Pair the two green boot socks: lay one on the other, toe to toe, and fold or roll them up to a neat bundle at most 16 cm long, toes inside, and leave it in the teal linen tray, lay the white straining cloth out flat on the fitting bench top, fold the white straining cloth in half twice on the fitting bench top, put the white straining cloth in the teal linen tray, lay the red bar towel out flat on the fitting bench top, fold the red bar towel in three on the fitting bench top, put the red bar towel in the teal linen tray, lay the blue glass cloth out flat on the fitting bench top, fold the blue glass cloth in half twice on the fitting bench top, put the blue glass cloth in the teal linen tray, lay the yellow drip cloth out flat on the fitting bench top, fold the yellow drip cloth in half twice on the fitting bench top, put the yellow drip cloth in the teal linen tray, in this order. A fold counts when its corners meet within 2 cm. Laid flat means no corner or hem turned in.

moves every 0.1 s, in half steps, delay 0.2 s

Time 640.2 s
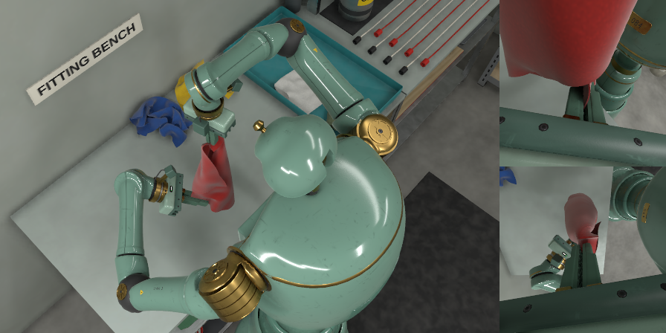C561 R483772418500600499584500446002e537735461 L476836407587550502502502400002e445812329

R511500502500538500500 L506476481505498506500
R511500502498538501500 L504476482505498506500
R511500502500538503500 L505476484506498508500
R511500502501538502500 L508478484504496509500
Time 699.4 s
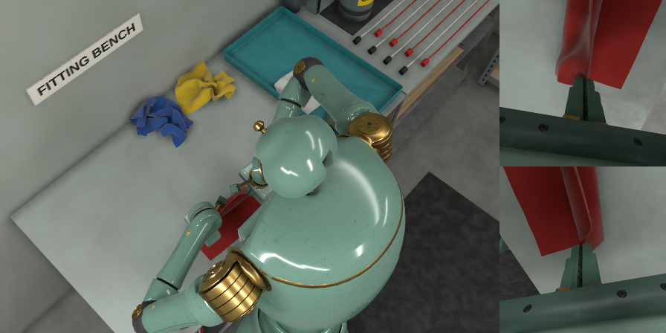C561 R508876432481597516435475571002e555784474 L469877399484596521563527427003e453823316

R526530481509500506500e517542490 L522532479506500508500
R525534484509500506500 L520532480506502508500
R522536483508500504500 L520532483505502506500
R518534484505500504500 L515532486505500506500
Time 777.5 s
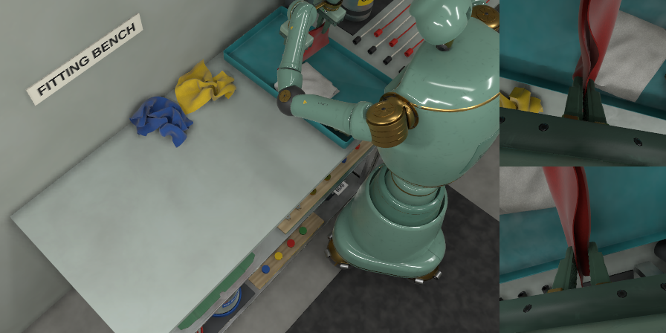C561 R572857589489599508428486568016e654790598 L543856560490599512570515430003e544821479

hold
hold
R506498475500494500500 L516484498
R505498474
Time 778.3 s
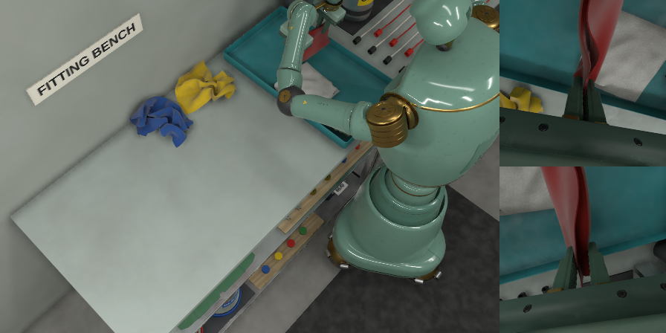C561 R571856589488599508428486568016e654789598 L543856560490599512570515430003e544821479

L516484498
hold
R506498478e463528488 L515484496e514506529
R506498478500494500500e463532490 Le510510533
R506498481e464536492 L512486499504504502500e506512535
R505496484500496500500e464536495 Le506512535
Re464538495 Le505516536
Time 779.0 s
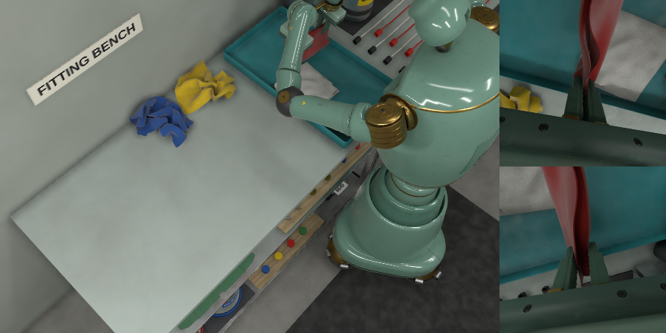C561 R572856589488599508428486568016e654790598 L543856560490599512570515430003e543822479

R505498484e462540496 L513486498e502520536
R505498486502496499500e462542499 L510488497503502500500e500522537
R504498489e462542499 L508488497e498522537
R503498490500498500500e462542499 L506488498e499524536
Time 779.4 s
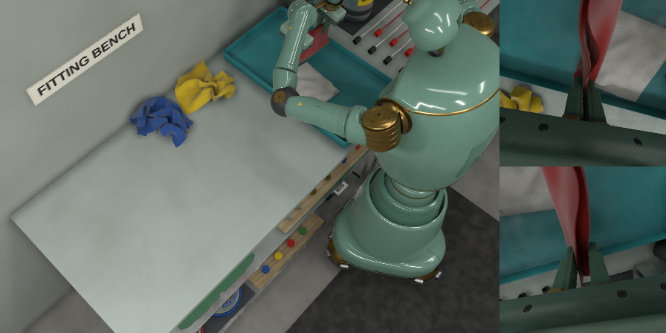C561 R572856589487599508428485568016e654793600 L543856560490599512570516430003e539824481

Re462544499 L506490498e500526537
R502498493e460544500 L507492500503500500500e502526536
R502500493e460544500 Le502528536
R502500493500500500500e460542500 L504492499e501528534
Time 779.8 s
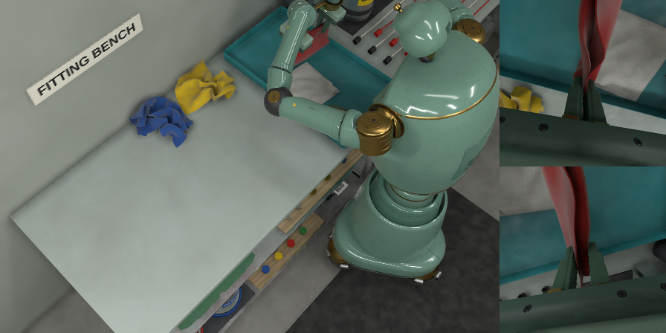C561 R571856589487599508428485568016e654797603 L542856560490599512570516430003e534825483

Re461542502 L503494498e501530534
Re461542502 Le501532534
R499500496e460540500 Le505532534
Re462538499 L504496499e508530531
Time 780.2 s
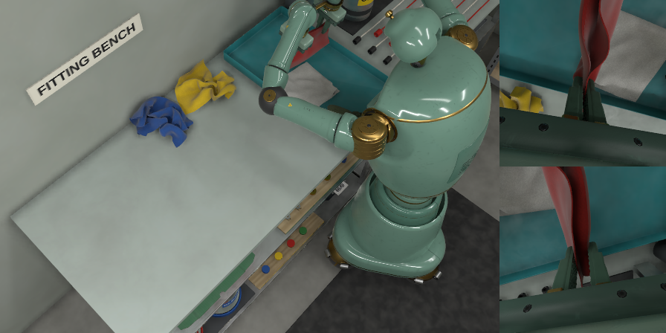C561 R572856589487599508428485568016e653800605 L543856560490599512570516430003e530826484

Re462534499 Le510530530
R502500496
L502496499500500500500
hold
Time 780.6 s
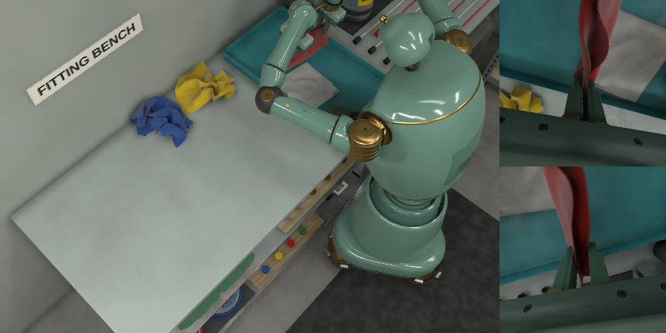C561 R571856588487599508428485568016e652803606 L543856560490599512570516430003e528827486

hold
R501500494
hold
hold
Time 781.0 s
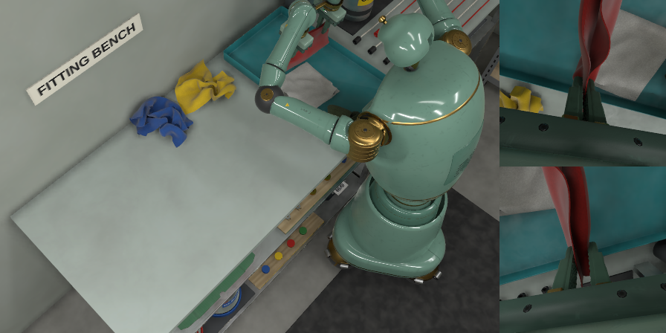C561 R572856589487599508428485568016e652803606 L543856560490599512570515430003e528826486

hold
hold
R498502497 L501500502
R497506500 L498506504
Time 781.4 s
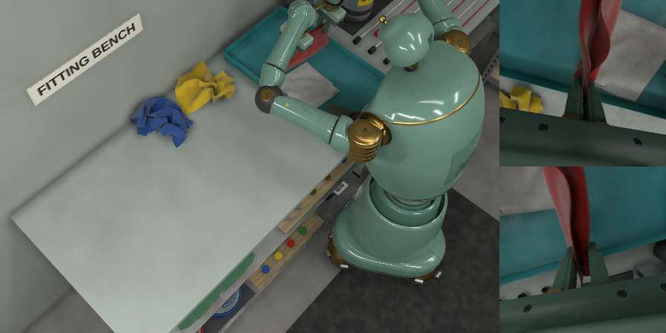C561 R572856589487599508428485568016e652803606 L543856560490599512570515430003e528826486

R495512504 L494512509503500500500e515536526
R490516507 L493514510
R486518508 L487516512
R484518509 L486516511
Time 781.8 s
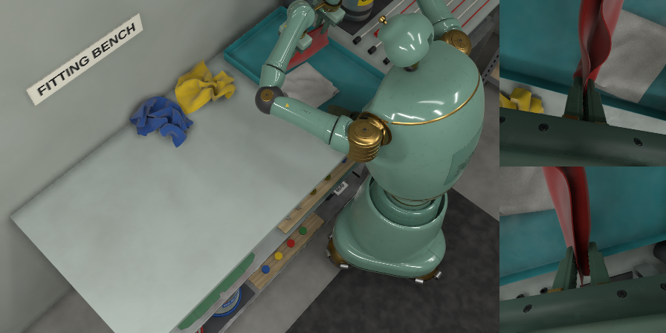C561 R571858590487599508428485568016e652804606 L542858561490599512570515430003e528828486

R486520511 L487518512
R486522511 L486518515
R484520509500500500500 L489518516
R484520505 L491514514
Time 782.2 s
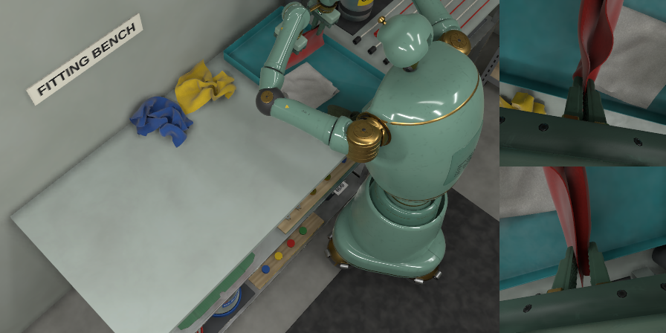C561 R567862592488599508428486568016e649808606 L538863564490599512570515430003e529832488

R484520505502498499500 L490514513504500502500
R484520509 L490516513
R484520509500498500500 L491516514503500500500
R488520507 L492512516
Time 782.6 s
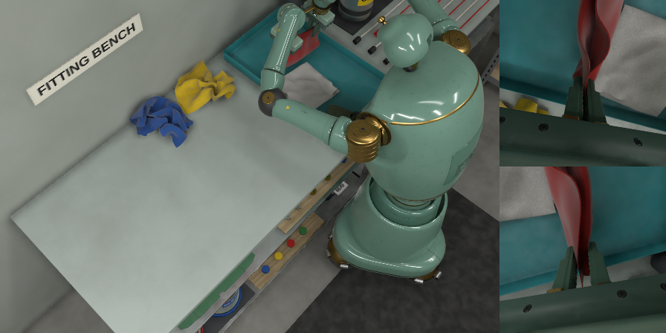C561 R564867595488599508428486568016e646811606 L535867568490599512570515430003e530836490

R486522505500498500500 L491512514503502500500
R484522502500496500500 L494512512
R486522501 L494512512
R488520501500494500500 L497512512504502499500
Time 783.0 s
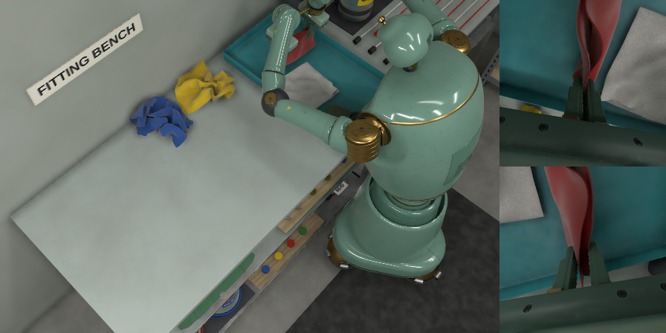C561 R560872599489599507428487568016e643815605 L532872572491599512570515430003e533840493

R488522497499494498500 L500510513
R485522494 L501508512
R487524490500492500500 L505506514
R489522488500490500500 L506504515506504501500
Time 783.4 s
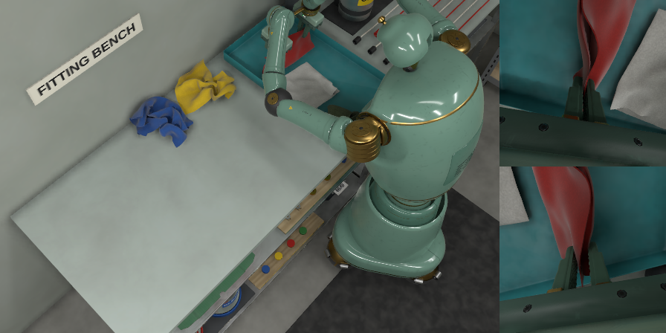C561 R556877603490599506427488568016e640818604 L528877576492599511570514430003e536843495

R490522483 L511504514
R489522478499488498500 L514504515506506501500
R489522476 L518500517
R490522470500486500500 L522496519508506501500
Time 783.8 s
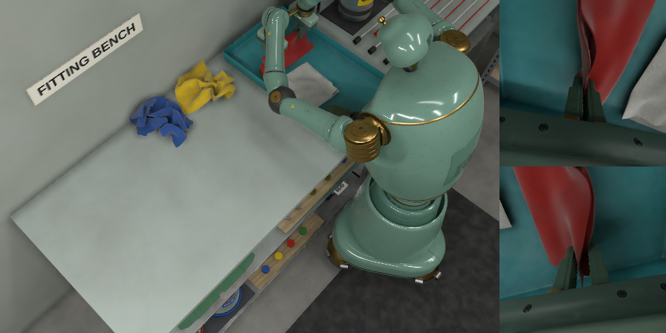C561 R553882606490599506427489568016e636822602 L524882579492599511570513430003e539844498

R489522466500486500500 L524494519
R490520460499484498500 L528490517508508501500
R496516458 L532484513
R498508454 L538476511
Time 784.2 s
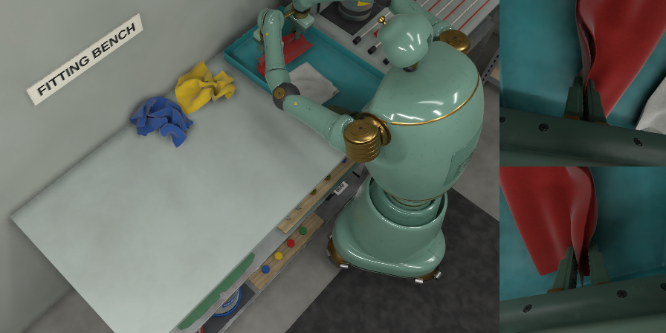C561 R550887609492600505427491568016e633826600 L521888583494599509570511429003e542844502

R499502448 L544470509512510503500
hold
hold
hold
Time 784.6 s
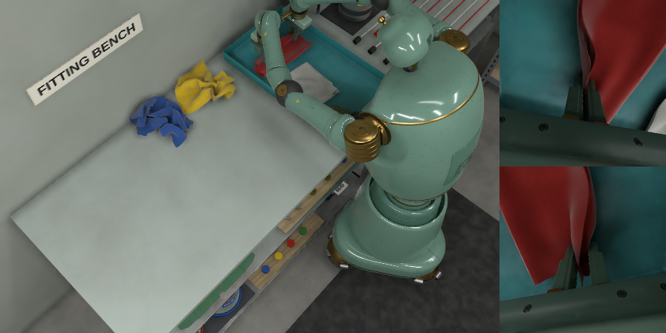C561 R549890611492600504428491568016e631827599 L520891583494600508570510429003e544843504

R502496443
R502496443498480501500
R501496444 L546462511514508502515
R498496444501480502500 L546460511515508504505
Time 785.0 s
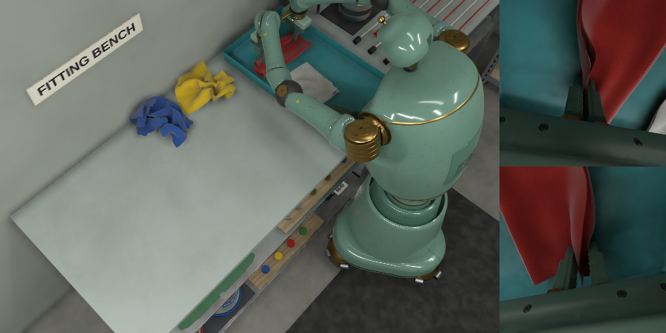C561 R549890611492600505428491568016e631827599 L519891583494600508570510429003e544843504

R495498444502480503506 L544460512515510506503
R495498446501480504500 L542460513516510508500
R494498449502482506516 L541458514518508507518
R490496450505482506500 L539460516518508507500
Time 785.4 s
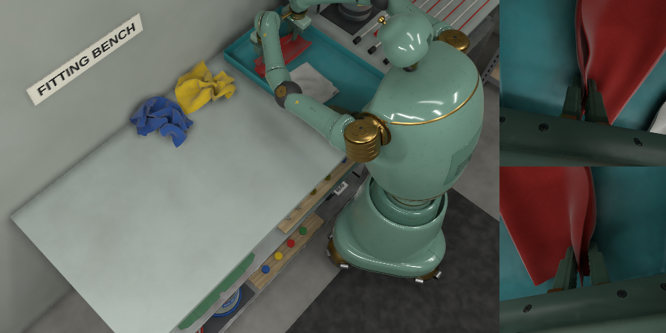C561 R548890611491600505427490568021e631828599 L519891583493599509570511430019e544844503

R490494450505482506511 L540460517518510507511
R491494452504482505500 L540460517
R493494450504482505506 L540462517515512506506
R493494448 L542462516515512506500
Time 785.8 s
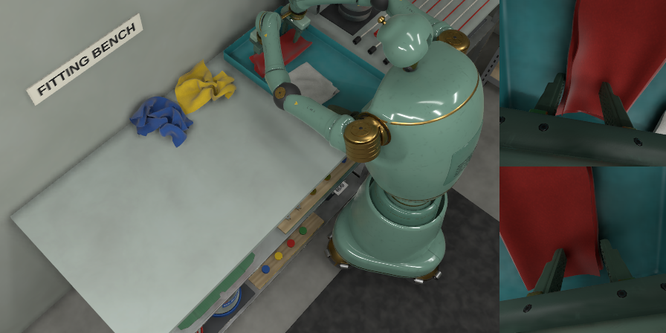C561 R546890613488599508427486567048e631828599 L518890585490599513570516431048e543844502

L542462513
R497494442500482503500
hold
hold
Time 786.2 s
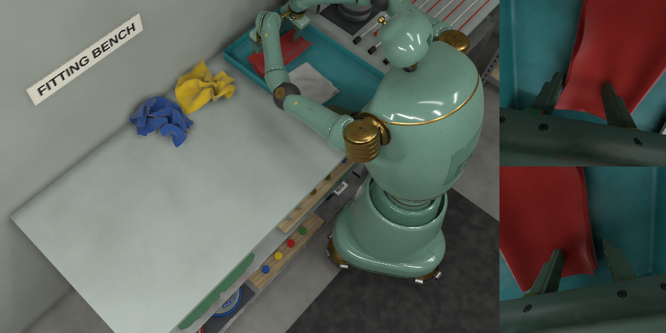C561 R545890614486599509428484567054e631828599 L516889586488598515570519431054e543844502

L548462511
R500496440
hold
L547462510
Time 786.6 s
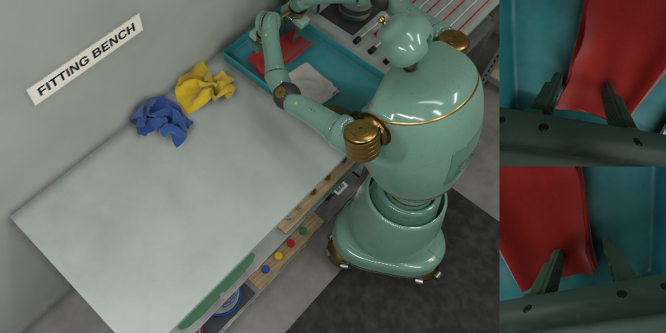C561 R545890614486599509428483567054e631828599 L516890586488598514570519431054e543844502

hold
L547462510
hold
hold
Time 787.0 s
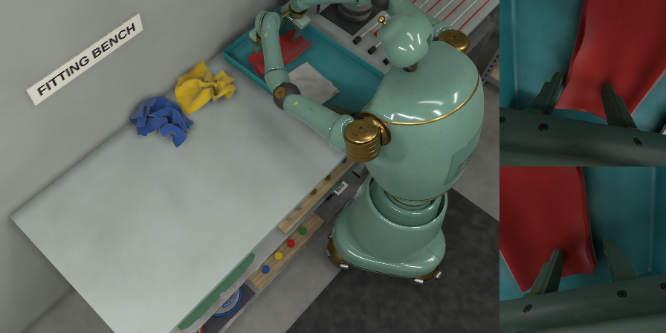C561 R545890614486599509428483567054e631828599 L516890586488598514570519431054e542844502

R496488445504482505509e456512465 L545458516516510505509
R494480449508484507513 L542452519519510508513
R496472448508484507500 L542444513517512510500
R500470447 L542440509
